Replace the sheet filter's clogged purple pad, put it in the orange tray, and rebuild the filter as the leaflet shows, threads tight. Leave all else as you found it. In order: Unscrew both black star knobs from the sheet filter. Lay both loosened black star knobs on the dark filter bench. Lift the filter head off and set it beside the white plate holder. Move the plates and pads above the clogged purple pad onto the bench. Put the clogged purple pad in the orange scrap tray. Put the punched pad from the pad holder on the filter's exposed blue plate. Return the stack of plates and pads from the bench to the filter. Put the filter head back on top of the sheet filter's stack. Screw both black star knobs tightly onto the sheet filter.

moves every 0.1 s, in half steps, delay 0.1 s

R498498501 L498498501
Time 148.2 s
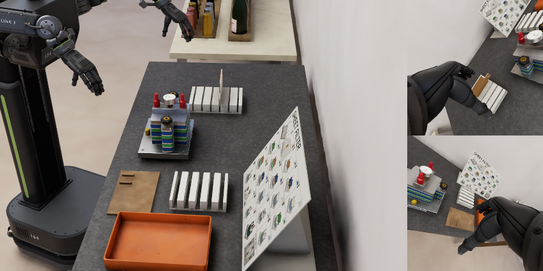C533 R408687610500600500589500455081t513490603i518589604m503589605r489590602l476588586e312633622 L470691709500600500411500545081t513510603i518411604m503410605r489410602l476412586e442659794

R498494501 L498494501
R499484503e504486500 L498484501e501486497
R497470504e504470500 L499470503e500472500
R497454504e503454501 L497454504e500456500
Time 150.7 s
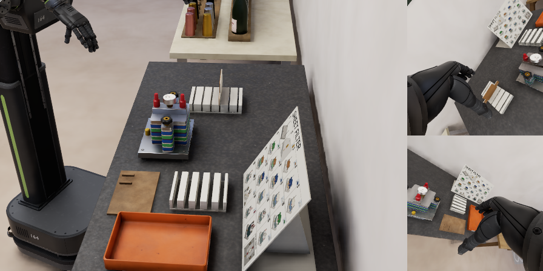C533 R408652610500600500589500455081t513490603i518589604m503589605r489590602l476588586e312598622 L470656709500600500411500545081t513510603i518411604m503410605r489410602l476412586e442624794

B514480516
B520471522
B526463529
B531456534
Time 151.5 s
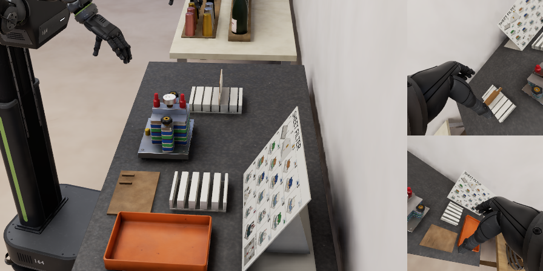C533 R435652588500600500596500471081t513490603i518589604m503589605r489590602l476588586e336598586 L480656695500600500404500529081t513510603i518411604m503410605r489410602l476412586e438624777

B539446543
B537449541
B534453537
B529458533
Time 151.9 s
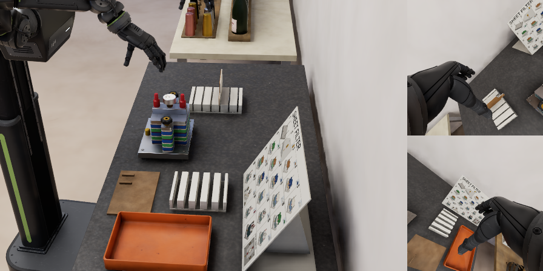C533 R459652574500600500599500483081t513490603i518589604m503589605r489590602l476588586e360598560 L490656686500600500401500517081t513510603i518411604m503410605r489410602l476412586e437624763

B524465528
B519473521
B513482514
B506491507
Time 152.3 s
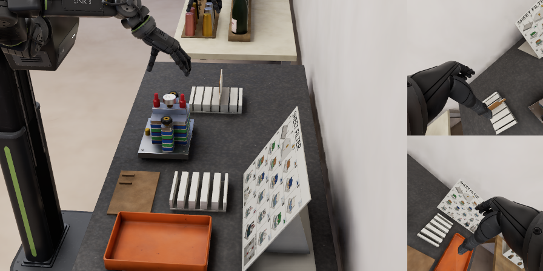C533 R473652568500600500600500491081t513490603i518589604m503589605r489590602l476588586e378598545 L496656682500600500400500509081t513510603i518411604m503410605r489410602l476412586e438624753

hold
hold
hold
hold
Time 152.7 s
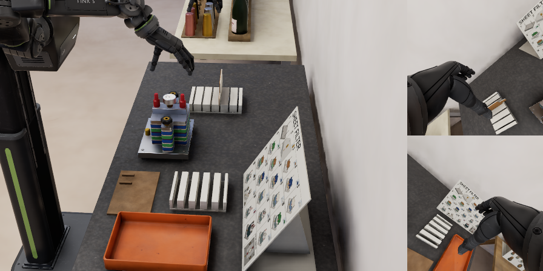C533 R474652568500600500600500491081t513490603i518589604m503589605r489590602l476588586e381598543 L496655683500600500400500509081t513510603i518411604m503410605r489410602l476412586e438624752

hold
hold
L495506498501506502500
L487522496505518506500e509518495
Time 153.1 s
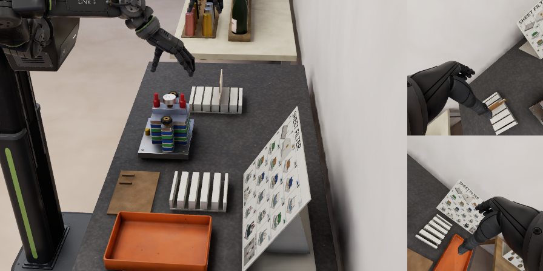C533 R475652568500600500600500491081t513490603i518589604m503589605r489590602l476588586e381598543 L496656682500600500400500509081t513510603i518411604m503410605r489410602l476412586e438624751

L479546490511536512500e513536498
L471572483515554520500e520560494
L463594476515574526500e519574497
L454610472514590527500e518590495
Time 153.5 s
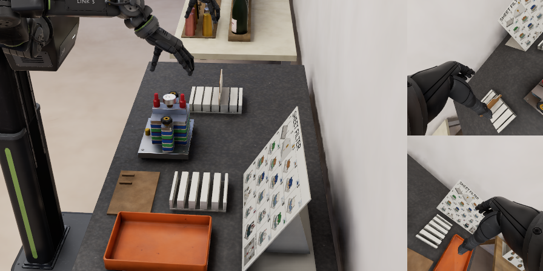C533 R474652568500600500600500491081t513490603i518589604m503589605r489590602l476588586e381598543 L493664680493599508405491530081t513510603i518411604m503410605r489410602l476412586e440629751

L445618472511602526500e514604497
L437622474502610521500e506616495
L433620478493612517500e495624498
L434616480483610511500e483622502
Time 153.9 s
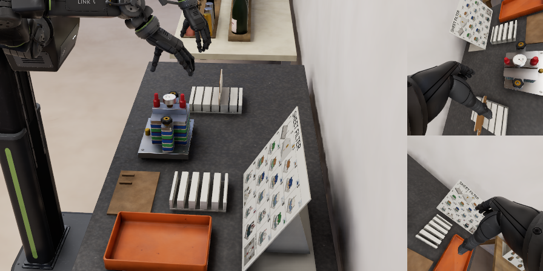C533 R474652568500600500600500491081t513490603i518589604m503589605r489590602l476588586e381598543 L484684676487597520441476577081t513510603i518411604m503410605r489410602l476412586e442645751

L435608484478604505500e474616502
L441596485472592498500e468606503
L446582487470578495500e465592502
L455566491472562494500e467576501
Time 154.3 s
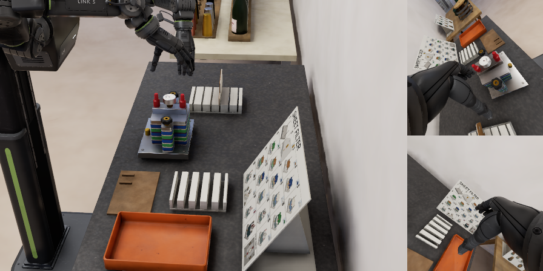C533 R474652568500600500600500491081t513490603i518589604m503589605r489590602l476588586e381598543 L475700673494599515489484598081t513510603i518411604m503410605r489410602l476412586e438665751

L465548493477546494500e473556500
L476530497484530495500e481536498
L487516497490516498500
hold
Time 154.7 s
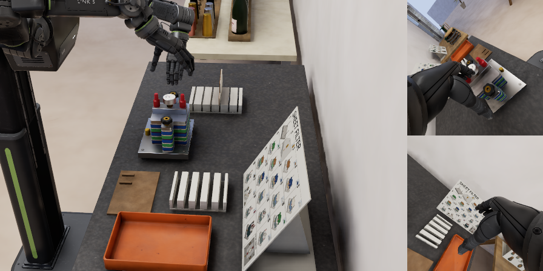C533 R474652568500600500600500491081t513490603i518589604m503589605r489590602l476588586e381598543 L469710671500600502520498598081t513510603i518411604m503410605r489410602l476412586e433676752

hold
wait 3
L496498502
L495498503
hold
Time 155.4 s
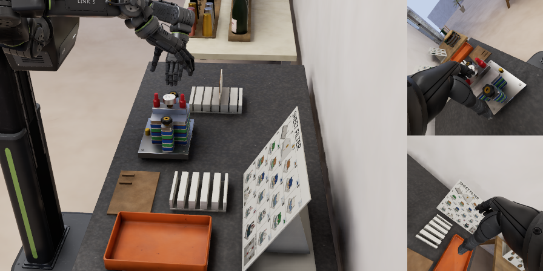C533 R474652568500600500600500491081t513490603i518589604m503589605r489590602l476588586e381598543 L468711670499600500522500597081t513510603i518411604m503410605r489410602l476412586e433677752

hold
hold
hold
R495500496500502500500
R488506477500506500500
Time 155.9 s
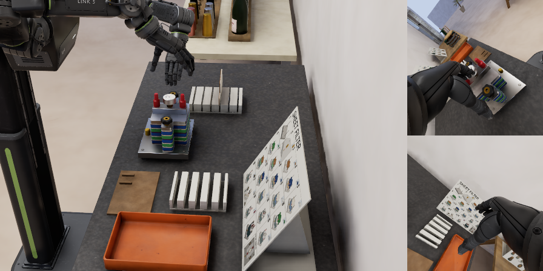C533 R474652568500600500600500491081t513490603i518589604m503589605r489590602l476588586e381598543 L468711671499600500522500597081t513510603i518411604m503410605r489410602l476412586e432677752

R475520447500512500500
R460540417503518501500 L498498501
R445564398506524504500e446576447
R435596396508526507500e442604440
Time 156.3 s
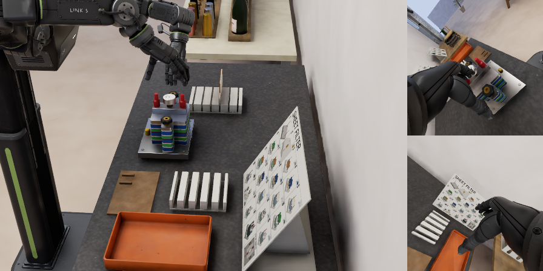C533 R470656559500600501599500484081t513490603i518589604m503589605r489590602l476588586e377602539 L468711671499600500522500597081t513510603i518411604m503410605r489410602l476412586e432677752

R432628416512524510500e447632440
R439658455514516513500e464654447
R454676510516506514500e490674458
R477680573516492514500e522688473
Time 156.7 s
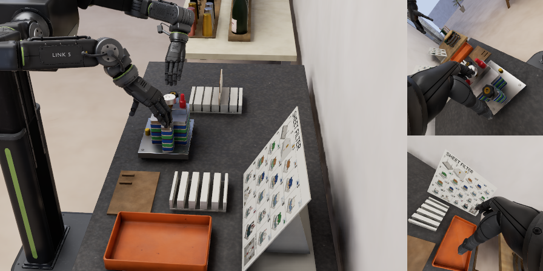C533 R460678545495599510596507472081t513490603i518589604m503589605r489590602l476588586e367622529 L468710670500600500522500597081t513510603i518411604m503410605r489410602l476412586e433677752

R500668635514478513500e558692490
R519644686508466507500e592688513
R531604722502454499500e622662536
R533568739496446493500e640626554
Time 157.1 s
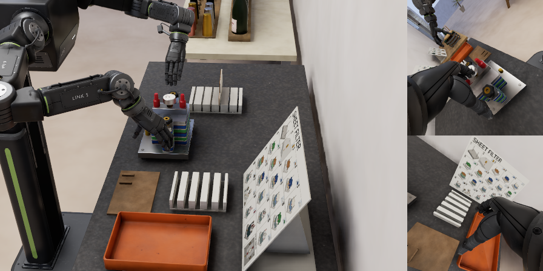C533 R459706567487598516598516485081t513490603i518589604m503590605r489590602l476588586e373653526 L468710670500600500522500597081t513510603i518411604m503410605r489410602l476412586e433677752

R524534735493444486500e644588566
R515510717488446481500e637560569
R503494685486452478500e623532569
R497486648486460478500e601514561
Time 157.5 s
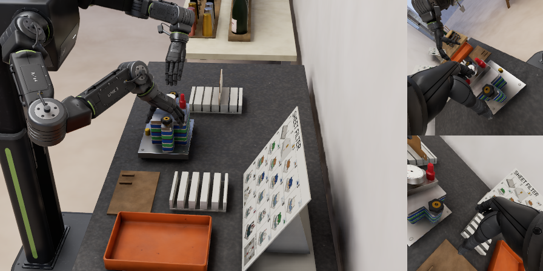C533 R464713605490599507598509515081t513490603i518589604m503590605r489590602l476588586e397671536 L468711671499600500522500597081t513510603i518411604m503410605r489410602l476412586e433677752

R492486607491470482500e574502548
R492490567494480488500e546500533
R494494532
hold
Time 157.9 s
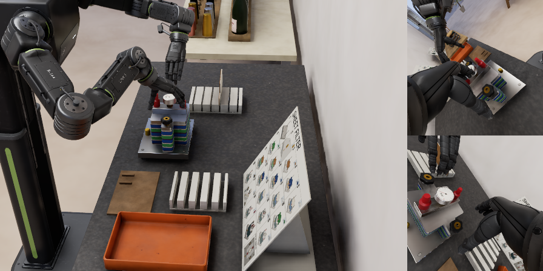C533 R464711623499600500595501531081t513490603i518589604m503590605r489590602l476588586e411673545 L468710671499600500522500597081t513510603i518411604m503410605r489410602l476412586e433677752

hold
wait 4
R496498500
hold
hold
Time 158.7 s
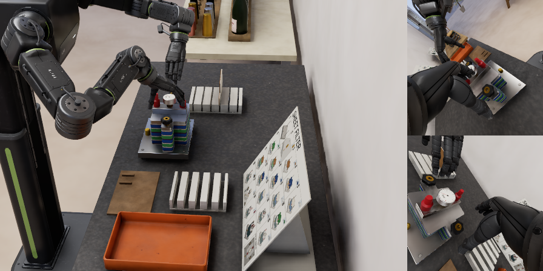C533 R464711623500600500595500532081t513490603i518589604m503590605r489590602l476588586e412673546 L468710671499600500522500597081t513510603i518411604m503410605r489410602l476412586e432677752

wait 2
Lr500501500
Li501500500m501500500r500517501l501507503
Li502500500r501544490l503531505
Lm502500500r502553464l506551489
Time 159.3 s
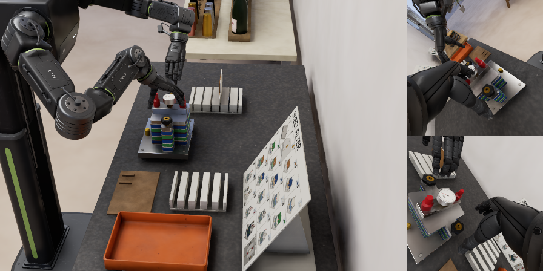C533 R464711623500600500595500532081t513490603i518589604m503590605r489590602l476588586e412673546 L468710671499600500522500597081t513510603i518411604m503410605r489411602l476412586e432677752

Lr502537456l505546464
Ll505523461
Lr501501488
Ll500500494
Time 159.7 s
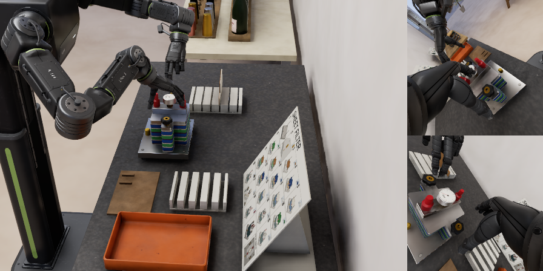C533 R464711623500600500595500532081t513490603i518589604m503590605r489590602l476588586e412673546 L468710671499600500522500597081t513510603i520411604m505410605r492467561l483468559e432677752

Lr500499496l500500497
Rr500499500
Ri501500500m501500500r500483501l501493503 Lr500500498l500500499
Ri502500500r501456489l503469505 Lr500500499l500499500
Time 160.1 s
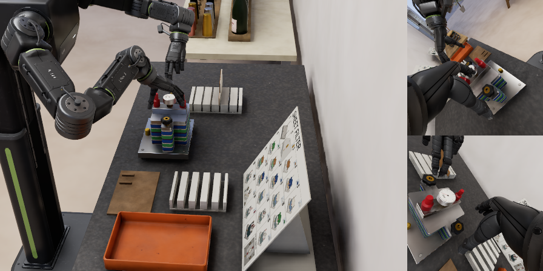C533 R464711623500600500595500532081t513490603i518589604m503590605r489590602l476588586e412673546 L468710671499600500522500597081t513511603i520411604m505410605r492466556l482468550e432677752

Rm502500500r502447464l506449489
Rr502464455l505454464
Rr501487466l505477461
hold
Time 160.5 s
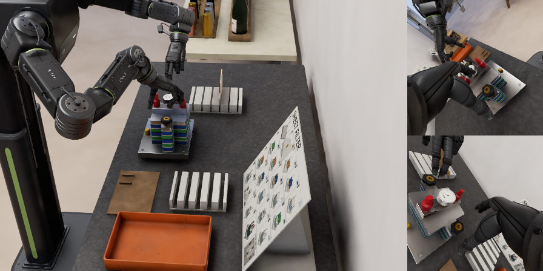C533 R464711623500600500595500532081t513490603i520589604m505589605r491534571l482536576e412673546 L468710671499600500522500597081t513511603i520411604m505410605r492466555l482467550e432677752

Rr500500496l500500494
R498500501500498500500t500502501i500495501m500497500l500500497 L497500499t500497501i500505501m500503500
R498512505500496500500t500508501i500489501m500492500 L496512493500496500500t500492501i500511501m500508500e503496501
R497526508500494500500t500511501i500486501m500488500l500501498 L495526487499490498500t500488501i500514501m500512500e504494500
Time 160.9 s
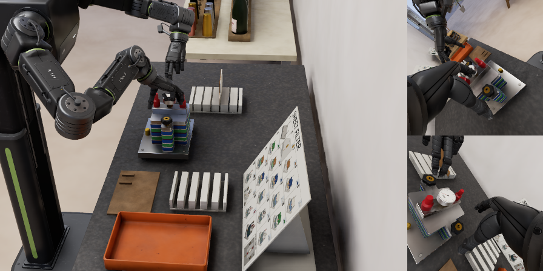C533 R464711623500600500595500532081t513490603i520588605m505589605r492533556l482532552e412673546 L468710671499600500522500597081t513510603i520412605m505411605r492466555l482467550e432677752

R497544511500492500500t500512501i500488500m500488500r500500499 L494542480501486497500t500488500i500512500m500512500e501502497
R497552513500492500500t500512500i500496500m500488500 L495552478499486498500t500489500i500504500m500512500
R497554508t500505500i500496500m500495500 L496554484500490500500t500495500i500504500m500505500
R497550504t500504500i500496500m500495500 L497550490500494500500t500495500i500504500m500505500
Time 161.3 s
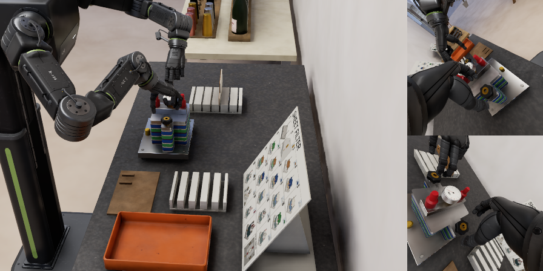C533 R464715625500600500593500536061t513502605i520573606m505576605r492533556l482533550e412676547 L467715668500600500517500599060t513497604i520427605m505424605r492466555l482467550e433677752

R498544501t500504500i500498500m500498500 L496544497t500490500l500500499
R498540501t500516499i500494500m500492499r500501498l500500499 L497538499t500498500i500501500m500502500
R498526501t499500500i501500500m500499500r500501500l500500501 L498526501t500492499i500504499m500505499
Rt500498500r500500501 L498514501t500503500i501500500m500501500
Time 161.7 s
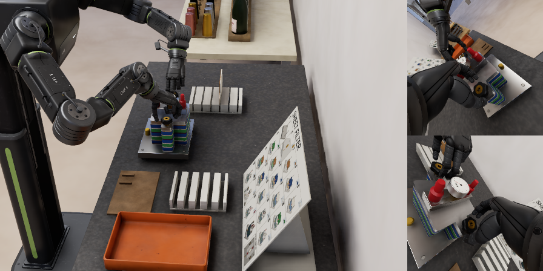C533 R464725625500600500593500537046t513511605i520569606m505569605r492534555l482533550e410679548 L467725667500600500513500599045t513488605i520431605m505430605r492466555l482467550e431680751

Ri500502500l500500501 Li500499500
Ll500500501
Lm500499500
hold
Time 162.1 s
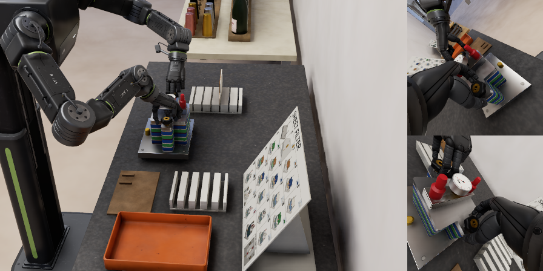C533 R464727625500600500593500537048t513509605i520570606m505569605r492534556l482533551e410680548 L467727667500600500513500599047t513491605i520430605m505431605r492466555l482467550e431681750

R497500499t500505500i500496500m500495500 Lt500495500i500505500m500505500
hold
Rt500505500i500495500m500495500 Lt500495500i500505500m500505500
Rt500505500i500495500m500495500 Lt500496500i500505500m500505500
Ri500494500m500495500 Lt500496500i500505500m500505500
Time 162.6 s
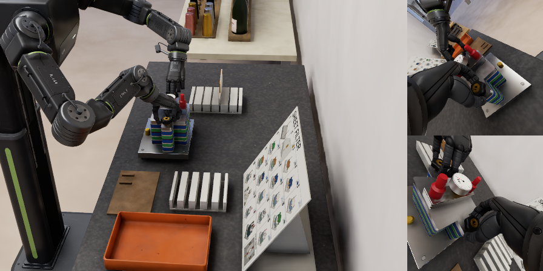C533 R464727625500600500593500537038t513514605i520565606m505564605r492534556l482533551e410680548 L467727667500600500513500599037t513486605i520436605m505436605r492466555l482467550e431681750

R498498501t500504500i500494500m500495500 Lt500496500i500505500m500505500
Rt500505500i500494500m500495500 Lt500501500i500505500m500505500
Rt500501500i500498500m500499500 Lt500501500i500505500m500500499
Rt501514497i499493498m500494498r500500498l501500498 Lt500492499i500503500m500503499l500500499
Rt502527491i498487496m499488495 Lt501478494i499509497m500509496r500500498l500500498
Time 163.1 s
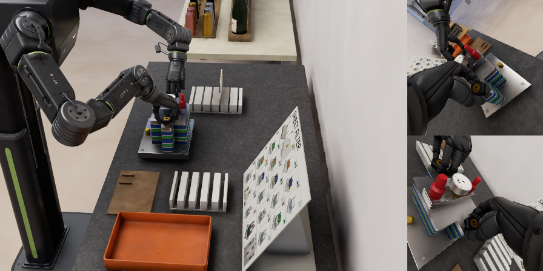C533 R464727625500600500593500537031t513517605i520560606m505560606r492534556l482533550e410680548 L467727667500600500513500599032t513485605i520441606m505440605r492466555l482467550e431681750

Rt503535486i498482494m499483493r500500497 Lt502473492i499512496m499513496l501500498
Rl501500498 Lr500500497l501500498
R498498501502478499500t501527491i498485496m500486495r500500498 L497498499500480500500t503475492i498514496m500513495l501500498
R498498501500440500500t501526491r500500498l500500498 L497498499500442500500r500500498
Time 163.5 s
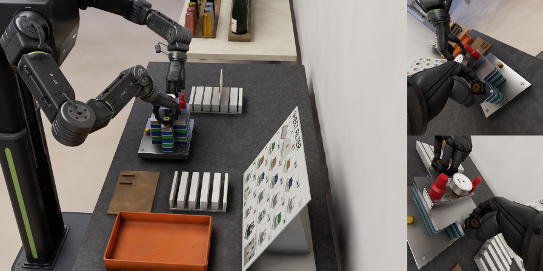C533 R464727625500600500593500537026t514520604i520559605m504558605r492534553l483533548e410680548 L468727667500600500513500599027t512481604i520442605m505442605r492466553l482467548e431681750

R497500499500408500500t501529489i498484496m500485495r500500498l500500498 L496498500500408500500t505473491i498514496m500513495r500500498l500500498
R497498499500388500500t500533487i498482495m501484494r500500498 L498498501499390498500t508470489i498515495m499515494r500500498l500500498
R496498502502382499500t496533485i498480493m501484493r500500498l500500498 L500496500499384498500t511466487i497516495m498517493r500500498
R500498500502382499500t497529486i498481493m501482492r500500498 L504496503499382498500t510467487m498519493r500500498l500500498
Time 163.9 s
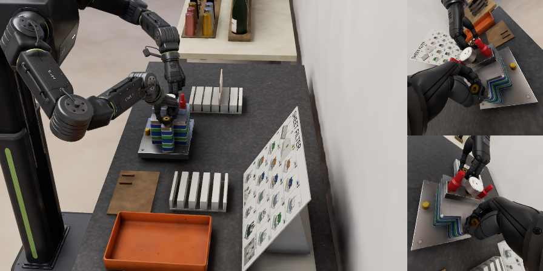C533 R463727625499600499562501579016t521528603i519556605m503557605r492533551l482533546e410674545 L466727666500600501464499593024t508480604i521445604m506441605r492466550l482467546e427682754

R503498501502382499500r500500498l500501498 L506496504499380498500m498520492r499500498
R504500500503380501500t496525488i498483494 L505498504499378498500t512469487r499499498l500499498e496550457
R504498500503390501500r500501499 L503498501499390498500i496516494e549484464
R503498501503408501500t494525488l500501499 L498498496499410498500e604396471
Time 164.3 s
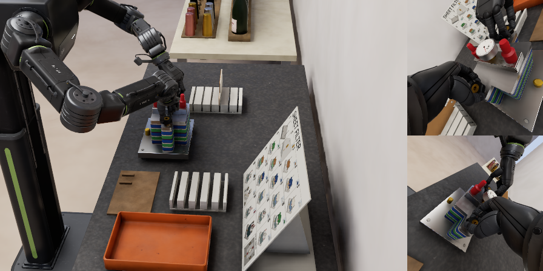C533 R463727625500600499498501600011t524530602i520554604m502555605r492533548l482534544e417669548 L467727666499600500413499550023t515478604i521443605m504441605r491466548l482466544e423690751

R503498501502426499500m502484493 L496498497499428498500e637322461
R501498502502438499500i498483494r499501499 L496498502500438500500t504470487r500499499l500499500e634294433
R500498500500450500500e533490535 L500498509503448501500e600322424
R499498498500468500500t488526487 L501498511505466502500e557388444
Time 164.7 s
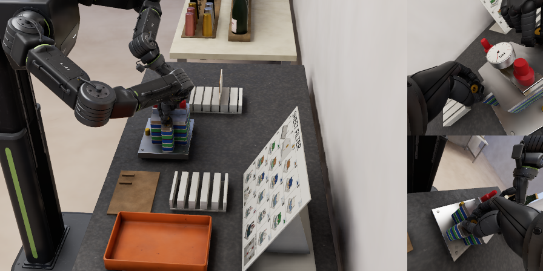C533 R464727626500600500459500591011t528530602i520554605m503553605r492534548l481535543e423670555 L467727666500600498401501513023t513478604i519444605m503441605r491465547l482466543e442669744

Le524448468
Rr500501499 Lt502472489i499516494m501518492r500499500
hold
Lt499470488i498518494m501518492
